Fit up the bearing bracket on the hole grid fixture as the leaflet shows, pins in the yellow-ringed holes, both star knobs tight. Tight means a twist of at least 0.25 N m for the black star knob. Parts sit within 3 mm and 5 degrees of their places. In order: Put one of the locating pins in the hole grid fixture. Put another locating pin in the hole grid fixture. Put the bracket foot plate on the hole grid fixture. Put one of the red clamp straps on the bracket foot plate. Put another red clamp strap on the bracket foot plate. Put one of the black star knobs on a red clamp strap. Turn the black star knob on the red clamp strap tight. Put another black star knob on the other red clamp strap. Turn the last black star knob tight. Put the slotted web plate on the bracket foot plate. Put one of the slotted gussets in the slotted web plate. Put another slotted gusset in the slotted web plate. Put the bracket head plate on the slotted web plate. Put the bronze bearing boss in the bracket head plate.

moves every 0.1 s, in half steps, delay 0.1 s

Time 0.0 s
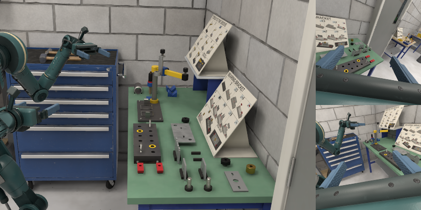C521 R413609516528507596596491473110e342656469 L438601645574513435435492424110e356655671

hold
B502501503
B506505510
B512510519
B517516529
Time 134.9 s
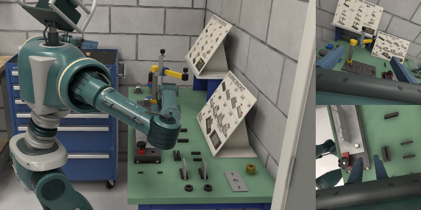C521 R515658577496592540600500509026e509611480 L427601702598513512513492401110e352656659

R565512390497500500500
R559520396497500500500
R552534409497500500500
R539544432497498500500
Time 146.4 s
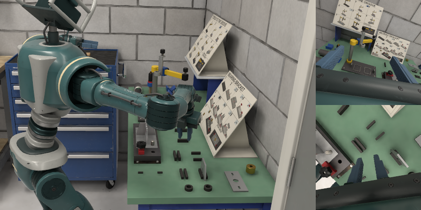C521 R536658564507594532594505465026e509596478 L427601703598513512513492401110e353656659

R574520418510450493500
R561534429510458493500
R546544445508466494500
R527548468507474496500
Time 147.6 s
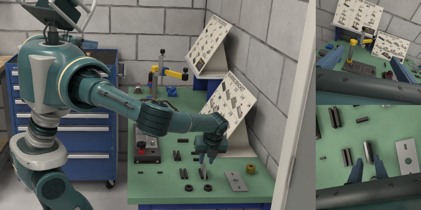C521 R553673545496591542600500508026e504599472 L427601703598513512513492401110e353656659

R499532499
R500520500
hold
hold
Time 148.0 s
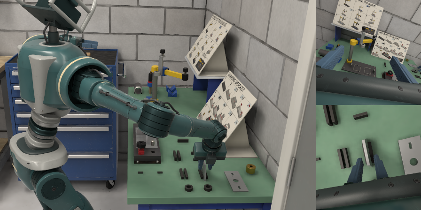C521 R552678545497590543600500507026e505600473 L427601703598513512513492401110e353656659

hold
R500500500500500500474
hold
hold
hold
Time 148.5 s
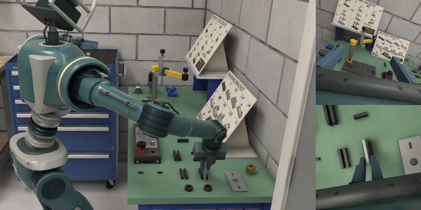C521 R552678545497590543600500507008e505600473 L427601703598513512513492401110e353656659

hold
hold
R499486501
R500464500
R497434503497508500500
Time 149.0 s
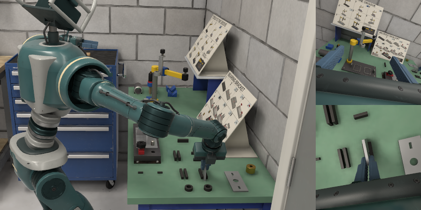C521 R552677545497590543600500507005e504600473 L427601703598513512513492401110e353656659

R493406507493522502500
R481392520492536503500
R463396537490544505500
R446414554490550505500
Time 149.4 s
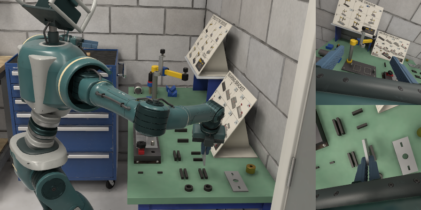C521 R550659547502592539600501493005e501597469 L427601702598513512513492401110e353656659

R433438569492554503500
R422462577493556502500
R415480582494560500500e550486555 Le499500501
R413490583496562499500e562480580
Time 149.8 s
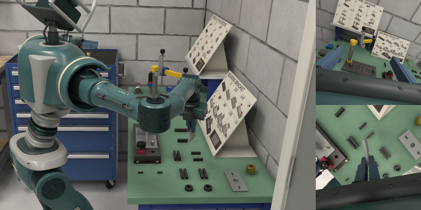C521 R536646560513595530590501456005e505596473 L427601702598513512513492401110e353656659

R415494585499562499500e568478603
R415500585500560497500e569480628
R413500583503560494500e561478651
R413502583504558493500e546480670
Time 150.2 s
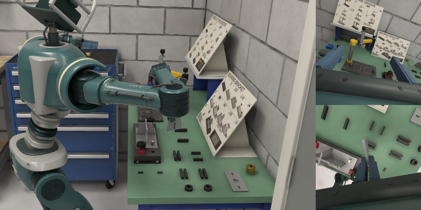C521 R518644578526595518562498421005e519591494 L427601702598513512513492401110e352656659

R412504585505554491500
R416510580507548493500
R423518573507540493500
R441528554505532494500
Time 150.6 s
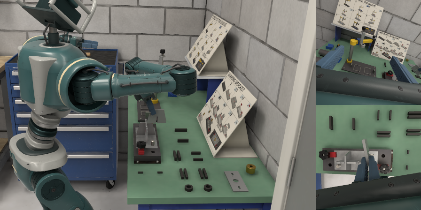C521 R500646595537592509527498404005e525589531 L427601703598513512513492401110e352656660

R461536535505522494500
R481530518504514496500
R493514504
hold
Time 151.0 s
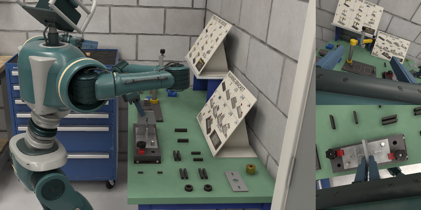C521 R491652603542591505510501400005e522593550 L427601703598513512513492401110e352656660

hold
hold
R500500500
R501504501499500501500
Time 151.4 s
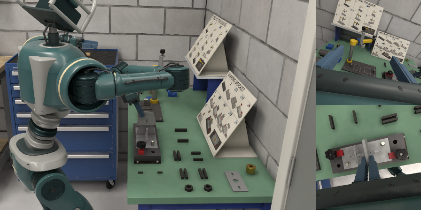C521 R491653604542590504508501400005e521593551 L427601703598513512513492401110e352656660

R503508500499502501500
R501510499
R501510499
R500510500
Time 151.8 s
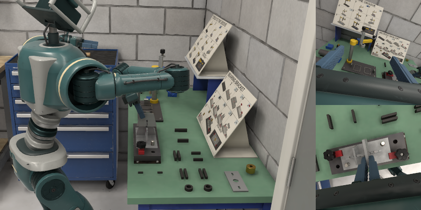C521 R491655604542591503507500400005e522594550 L427601703598513512513492401110e352656660

R500512500
R499512499
R499510499
R499510501
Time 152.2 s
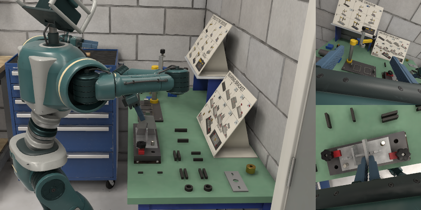C521 R491657603542591503507500400005e522596550 L427601703598513512513492401110e352656660

R499510501
R500510500
R501510499
R500510500
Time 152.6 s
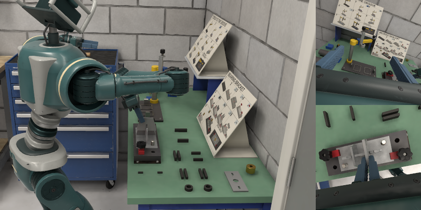C521 R491659604542591504508500400005e521597551 L427601703598513512513492401110e352656660

R500510500e497498506
R500510500
R500510500
R499512499
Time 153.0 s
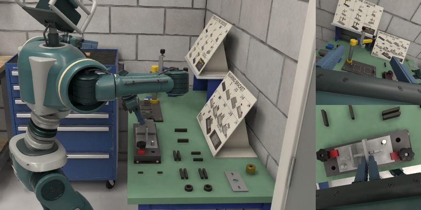C521 R491662604542591503508500400005e521598551 L427601703598513512513492401110e352656660

R499512499
R500510500
R500510500
R500510500
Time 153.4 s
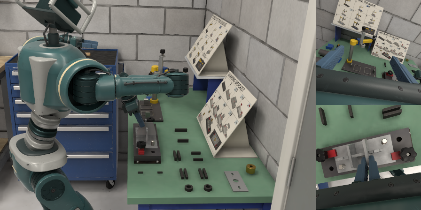C521 R491665603542591503508500400005e521599551 L427601703598513512513492401110e352656660

R500510500
R500510500
R499510499
R497510500
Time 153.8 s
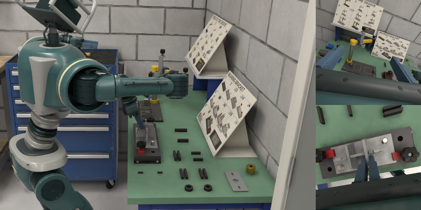C521 R491667603542591503508500400005e521601551 L427601703598513512513492401110e352656660

R500510500
R500510500
R500510500
R500510500
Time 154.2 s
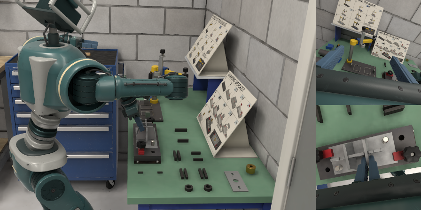C521 R491669603542591503508500400005e521602552 L427601703598513512513492401110e352656660

R500506500
hold
hold
R500500500500500500500
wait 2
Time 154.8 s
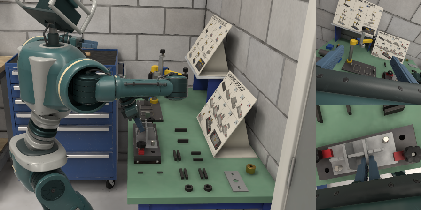C521 R491670603543590504507500400005e521603552 L427601703598513512513492401110e352656660

hold
R500502500500500500540
R500504500499500501540
R500504500500500503540
R500502500500500503538
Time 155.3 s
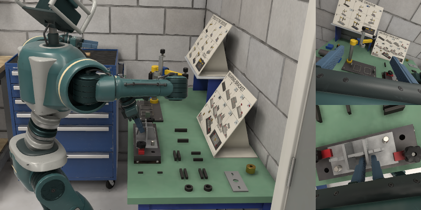C521 R491671604542591503507500400019e521603552 L427601703598513512513492401110e352656660

hold
hold
hold
hold
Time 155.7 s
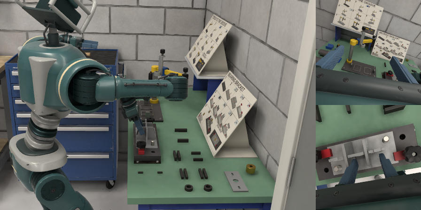C521 R491671603542591503507500400051e521603552 L427601703598513512513492401110e352656660

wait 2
R500492500
R500472500
R513454493501504501500
R542448473504514504500
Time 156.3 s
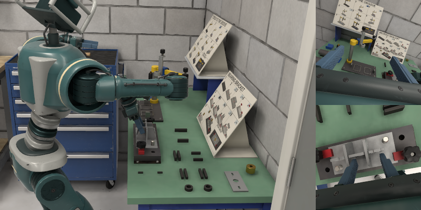C521 R491668603542591503507500400053e521602551 L427601703598513512513492401110e352656660

R569454453509524508500
R586470438513530510500
R594486432514534511500e507488364
R597496432513538512500
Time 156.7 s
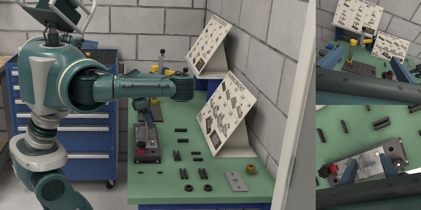C521 R504659595537593503492507401053e525597532 L427601702598513512513492401110e352656660

R597500432512540514500
R595502431510542512500
R597502429510544512500
R597502432512546514500
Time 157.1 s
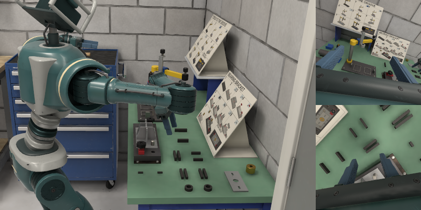C521 R524658580529596502463513408053e523597506 L427601702598513512513492401110e352656660

R597504432509546514500
R595502431509548514500e482496455
R595502431507548513500e485494467
R595502431506546511500
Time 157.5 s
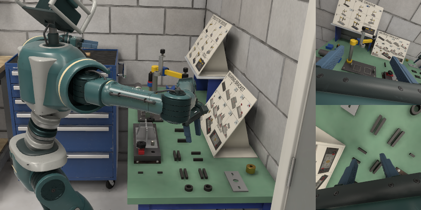C521 R543659567520598501436514424053e518597492 L427601702598513512513492401110e352656660

R594508432505546513500
R594516432505546513500
R591530435502542513500
R584550439500540511500
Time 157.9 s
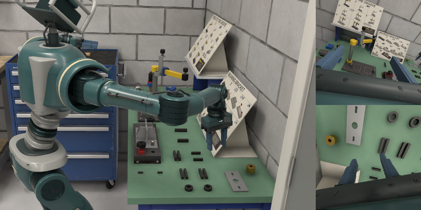C521 R566661551509600501411508456053e517598490 L427601703598513512513492401110e352656660

R569568450500536508500
R547582465499532507500
R526582481500526506500
R510568493500518503500
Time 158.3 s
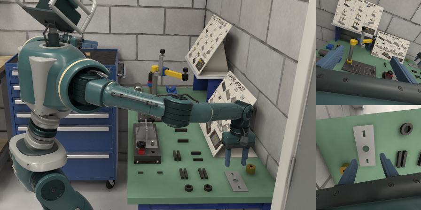C521 R581674540501600500402501482053e520603498 L427601702598513512513492401110e352656660

R501548499499510501500
hold
R500506503500502500500
hold
